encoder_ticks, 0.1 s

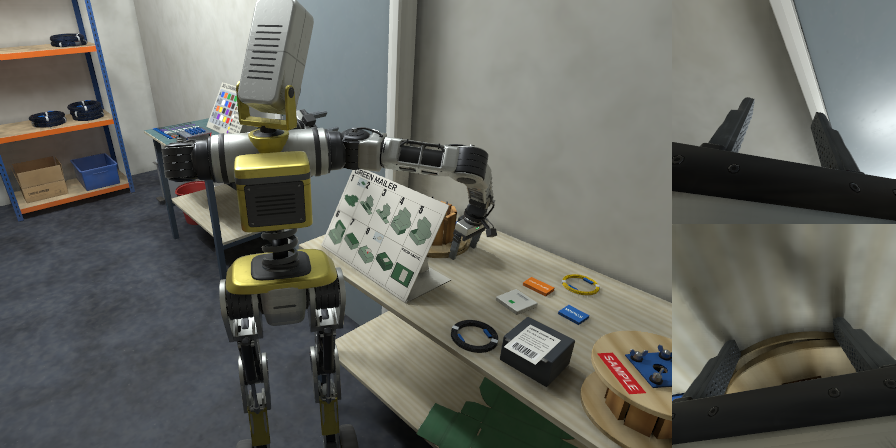R joints 94 118 -133 85 105 -47 -72, 141 -607 815, 17 10 -98, -50 86 0, 100. L joints 72 10 -78 114 3 -42 33, 405 -206 1205, 50 -87 0, 71 41 57, 62. Torso joints 469. Base. Camera -1141 11 1620, 88 -13 -46, -16 -99 -2
3121,3388,539,3020,3245,1517,1234,100,2870,2160,1158,3343,2087,1567,2425,62,469,0,0,2048

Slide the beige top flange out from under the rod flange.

3121,3376,537,3029,3244,1523,1251,100,2870,2160,1158,3341,2088,1568,2425,62,469,0,0,2048
